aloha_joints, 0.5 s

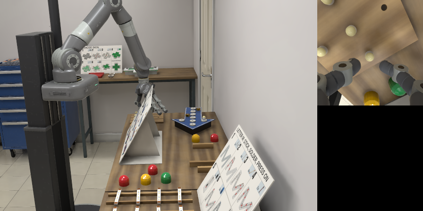R joints -53 40 -6 120 -3 23 65, 372 329 67, 4 -3 -100, 90 -42 5, 30, tips 0 -28 175, 30 122 160, 0 25 178, -30 124 157. Torso joints 862. Base. Camera 873 -1678 700, -20 94 -28, 98 20 -3
[-0.928, 0.700, -0.099, 2.092, -0.052, 0.399, 1.142, 0.20, 0.000, -0.028, 0.175, 0.030, 0.122, 0.160, 0.000, 0.025, 0.178, -0.030, 0.124, 0.157, 0.862, 0.000, 0.000, 0.000]

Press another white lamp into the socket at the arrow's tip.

[-0.923, 0.782, -0.093, 2.074, -0.023, 0.313, 1.163, 0.20, 0.000, -0.028, 0.175, 0.030, 0.126, 0.156, 0.000, 0.026, 0.178, -0.030, 0.124, 0.157, 0.862, 0.000, 0.000, 0.000]
